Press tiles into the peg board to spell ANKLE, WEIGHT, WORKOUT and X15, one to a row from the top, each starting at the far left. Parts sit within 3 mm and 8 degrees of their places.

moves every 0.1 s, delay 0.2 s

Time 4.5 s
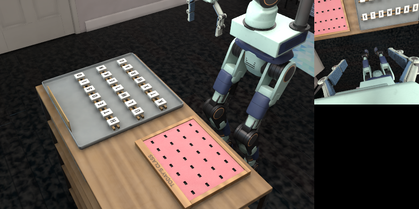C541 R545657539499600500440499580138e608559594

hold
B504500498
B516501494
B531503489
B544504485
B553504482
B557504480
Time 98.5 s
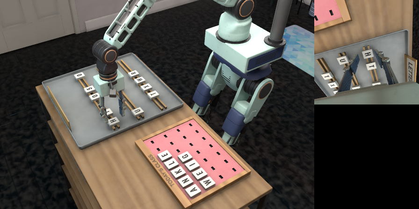C541 R456722491500600499414499449058e514602535

R500501501
hold
hold
hold
R500508501
R500514501
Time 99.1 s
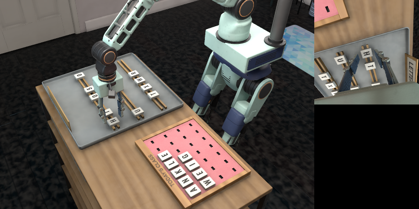C541 R455723491499600499414499449058e514603535

R500513501
R499507500
hold
hold
R500500500500500500472
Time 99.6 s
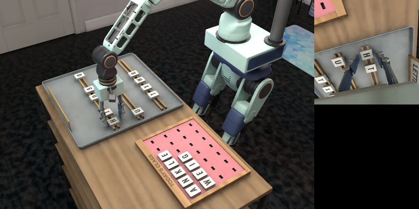C541 R455728492500600499414499449058e512606534

hold
hold
hold
hold
hold
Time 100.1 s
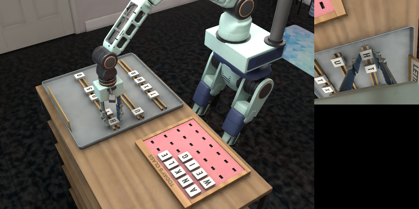C541 R455728492500600499414499449042e512606534

R500498500
R500492500
R502485499
R510479494
R520478488
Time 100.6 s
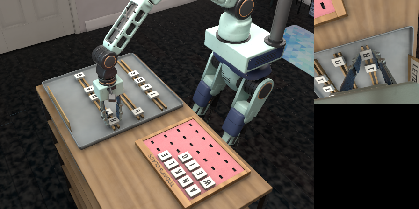C541 R455727492499600499414499449041e513605535

R533485481e521481489
R541493476
R544497474
R544497474
R545498474
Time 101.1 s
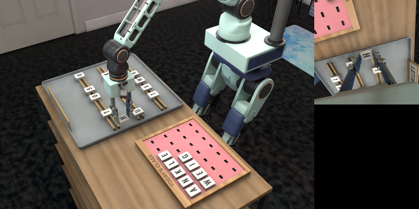C541 R468718484499600499414499449041e522596531

R547499473
R545500473
R544501474500500499500
R543502474
R542502474
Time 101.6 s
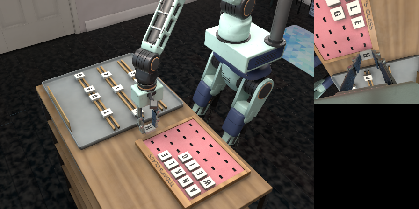C541 R493717469499600499414499449041e533591523

R537504477
R532508480
R521509487
R513508493
R506504497
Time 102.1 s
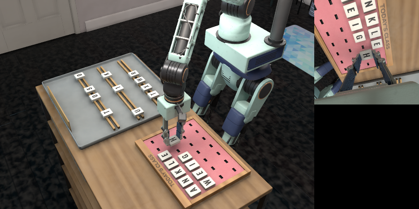C541 R514720456500600499414499449041e543591515

R502501498
R500500499
hold
hold
R499505500
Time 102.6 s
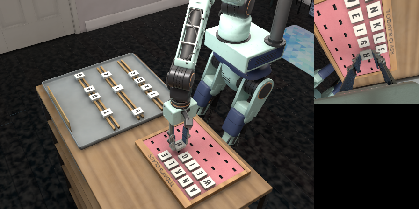C541 R517722454500600499414499449041e544592513

R499510501
R499512500
R500510500
R500509500
R500508501
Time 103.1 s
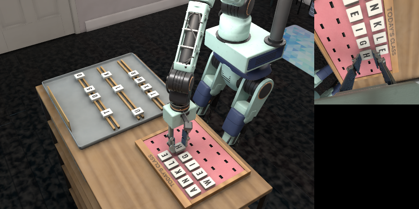C541 R517726454500600499414500449041e543594512

R500506500
hold
hold
R501502501
R501501501500500500514
R501501501501500500506
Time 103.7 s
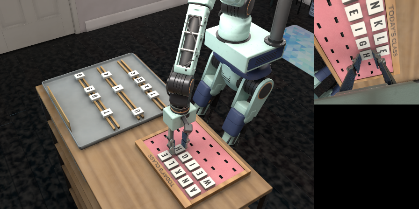C541 R517728454500600499414499449041e542596511

hold
hold
R500499500
R500493500
R499486502499500500511
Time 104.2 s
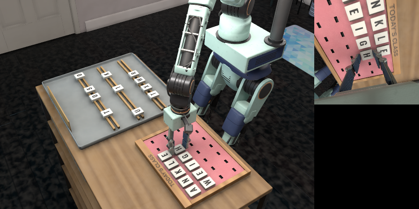C541 R517728454499600500414499449047e543596511

R496481513
R492481526
R488486537
R486493544e496482523
R486498547e496485522
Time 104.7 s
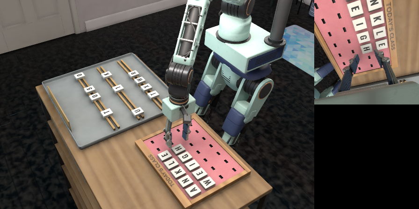C541 R516721460499600498414498449058e543589517

R487499547
R487500547
R487501546
R487502546
R487501547
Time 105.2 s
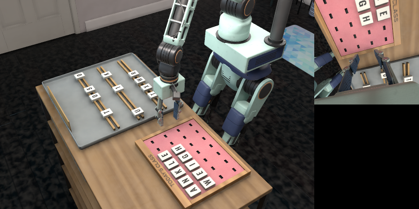C541 R508719485499600498414498449058e541580530

R486500548
R485500548
R485501549
R486502547
R487504541
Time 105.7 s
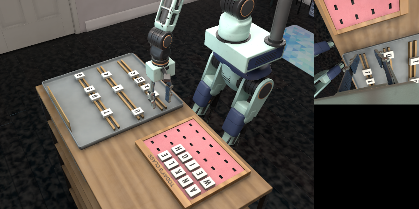C541 R501720511499600498414498449058e537576544

R488506534501500500500
R493508523
R496508513
R498505505
hold
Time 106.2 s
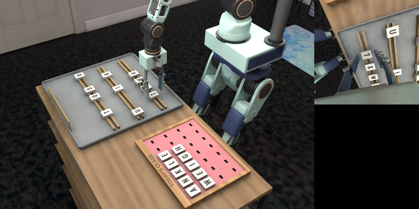C541 R495722531500600498414499449058e532575554

hold
R500500500
hold
hold
R500507501
R500514501
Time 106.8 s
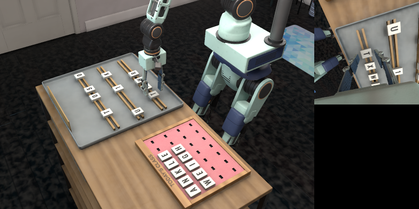C541 R495724532500600499414499449058e531576554

R500512501
R500506500
R501502500
hold
hold
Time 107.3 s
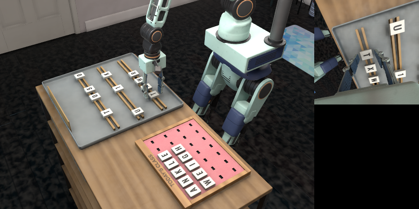C541 R495728533500600499414499449058e528579553

R500500500500500500472
hold
hold
hold
hold
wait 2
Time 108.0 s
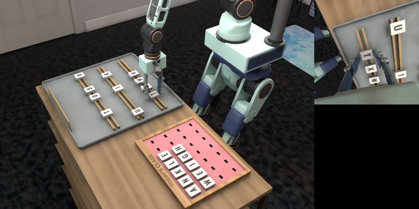C541 R495728533500600499414499449048e528579553

hold
R500499500
R499492500
R500484498
R503477489
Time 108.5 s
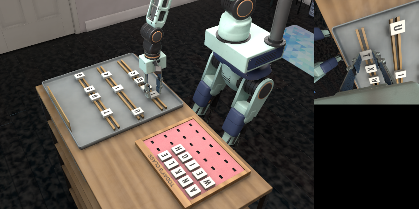C541 R495728533500600499414499449041e528579553

R507477478
R510484464
R512494454
R513500451e507506471
R513501451
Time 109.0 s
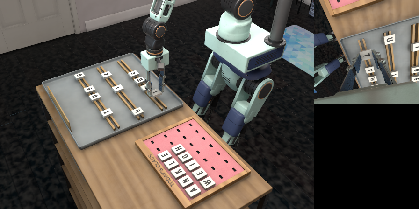C541 R498718521499600499414499449041e536574552

R512500451
R512500452
R512499451
R513499450
R514500449
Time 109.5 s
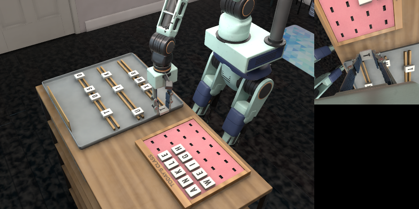C541 R504718494500600500414500449041e539578536

R514501449
R511504456
R508506465
R505508477
R503508487
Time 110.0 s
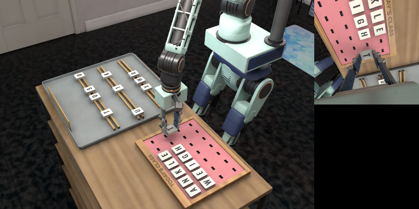C541 R511719468500600500414500449041e541585522

R501505494
R500501497
hold
hold
hold
R499506501
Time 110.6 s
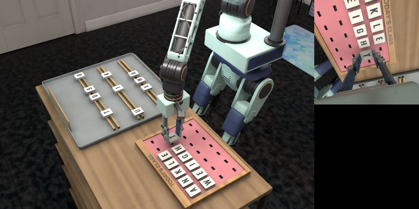C541 R512721462500600499414499449041e541589518

R498511502
R499512502
R500509501
R501508501
R500508500
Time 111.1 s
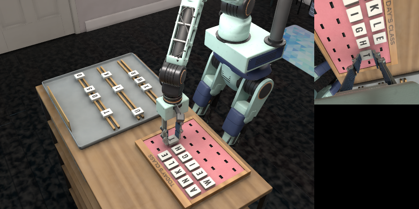C541 R512726463500600499414499449041e540591517

R500505500
hold
hold
R500501500500500500514
R500501500500500500506
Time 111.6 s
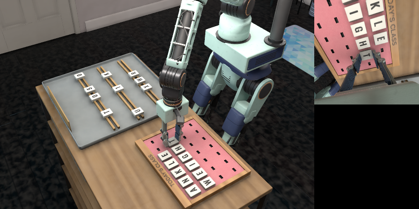C541 R512728463500600499414499449041e539593516

hold
hold
R500498501
R500492501
R499486503500500500511
R495482513
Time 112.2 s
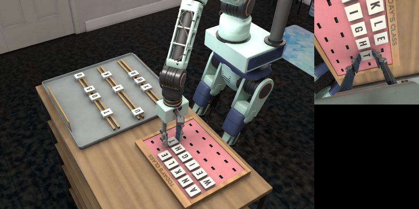C541 R512728463500600499414500449047e539593516

R490483527
R486488540
R484494548
R483499550
R483500550
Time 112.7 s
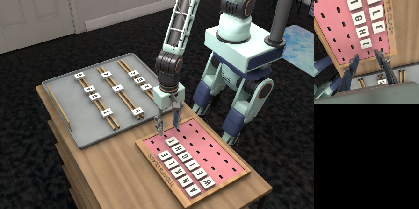C541 R508720474500600499414499449058e539585525

R483501551
R483500551e495491524
R482500550
R482500549
R482501550
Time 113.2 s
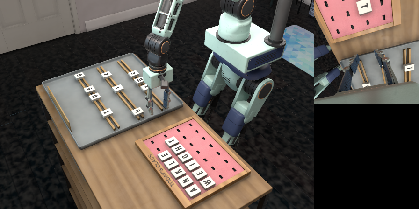C541 R499720502500600499414499449058e535579540

R482501552
R482499551
R481499551
R481501551
R481502550
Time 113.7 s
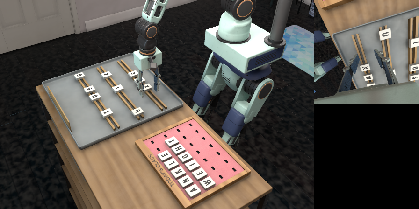C541 R489720529500600499414499449058e531576555

R484504545
R488506537
R492507525
R495507514
R498504506
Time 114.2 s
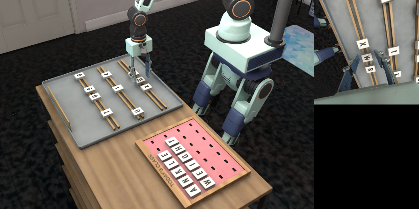C541 R481722555500600499414500449058e526577569

R499501501
R500500500
hold
hold
hold
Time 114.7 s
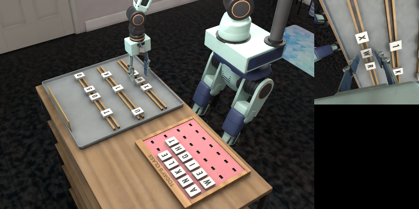C541 R480723558500600499414500449058e525578571

R500507499
R501514498
R501513499
R500506500
R500502500
hold
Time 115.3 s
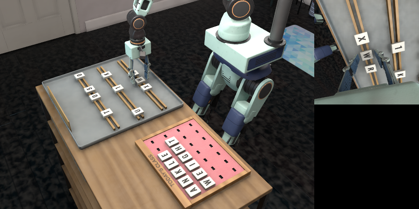C541 R480728558500600499414500449058e522581570

hold
R500500500500500500472
hold
hold
hold
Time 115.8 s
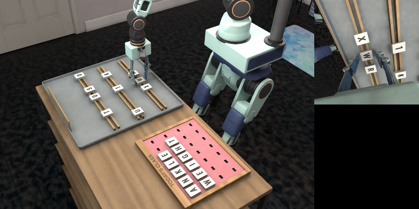C541 R480728558500600499414500449057e522581570

hold
hold
R500498500
R501491500
R502483498
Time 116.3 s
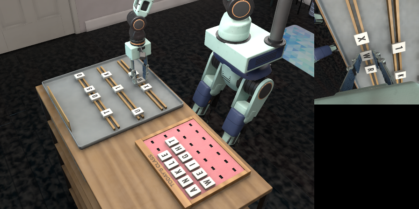C541 R480728558500600499414500449041e522581570

R507477488
R513477476
R520485463
R524494454
R526498451e513496471
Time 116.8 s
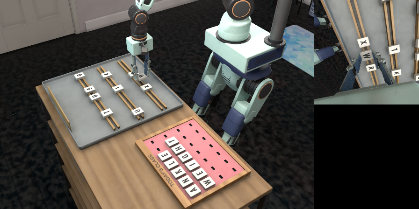C541 R483719553500600499414499449041e529575568

R526499452e512497471
R527500451
R527502450
R527502451
R528501452
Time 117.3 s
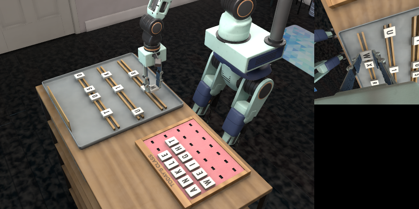C541 R496717527500600500414500449041e536573553

R527500453
R526500452
R526500453
R526499453
R526499452
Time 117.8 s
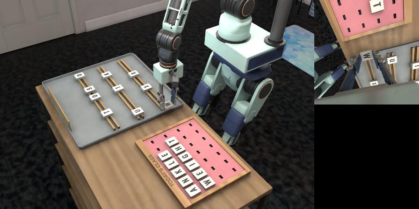C541 R511718500500600500414500449041e542575538

R527500450
R528500450
R529500451
R529500452
R527499453
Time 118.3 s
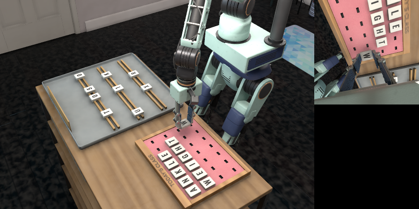C541 R525718473500600500414500449041e548580524

R526499451
R525499450e516519474
R525500451
R525501452
R522504458
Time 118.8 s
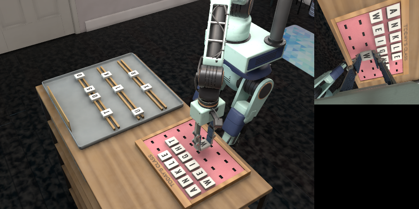C541 R540717446500600500414500449041e556589510

R519506465
R513508477
R507508487
R503506493
R501503497
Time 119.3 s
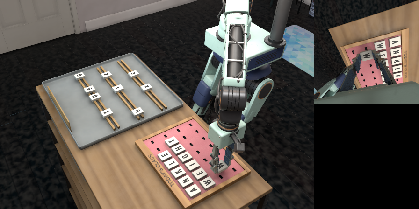C541 R550720426500600500414500449041e561602498

hold
R500501500
hold
hold
hold
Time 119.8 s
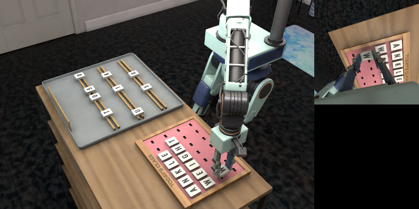C541 R551722424500600499414500449041e562604497

R500505500
R500511500
R500513500
R501511500
R501509500
R500508501
